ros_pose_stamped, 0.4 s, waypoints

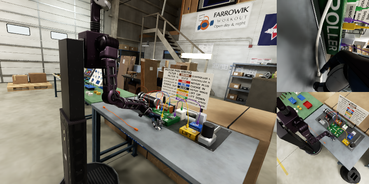R 352 -384 12, -26 -71 -65, 94 -34 0, 12, tips 13 22 104, 13 58 105, 5 36 62, -8 34 55, -18 32 50. Base. Camera -320 -919 463, 63 74 -24, 77 -63 8
pose: {position: {x: 0.3524, y: -0.3838, z: 0.0116}, orientation: {x: 0.745, y: 0.520, z: -0.342, w: 0.240}}
gripper: {position: 0.0124}
thumb: {thumb_x: 0.0127, thumb_y: 0.0220, thumb_z: 0.1044}
index: {index_x: 0.0126, index_y: 0.0576, index_z: 0.1050}
middle: {middle_x: 0.0053, middle_y: 0.0364, middle_z: 0.0622}
ring: {ring_x: -0.0083, ring_y: 0.0342, ring_z: 0.0551}
little: {little_x: -0.0179, little_y: 0.0324, little_z: 0.0495}
base: {forward: 0.0000, left: 0.0000, turn_left: 0.000}

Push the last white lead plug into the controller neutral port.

gripper: {position: 0.0034}
thumb: {thumb_x: 0.0127, thumb_y: 0.0278, thumb_z: 0.1044}
index: {index_x: 0.0126, index_y: 0.0516, index_z: 0.1050}
middle: {middle_x: 0.0050, middle_y: 0.0364, middle_z: 0.0620}
ring: {ring_x: -0.0083, ring_y: 0.0343, ring_z: 0.0551}
little: {little_x: -0.0177, little_y: 0.0325, little_z: 0.0489}
base: {forward: 0.0000, left: -0.0001, turn_left: 0.000}
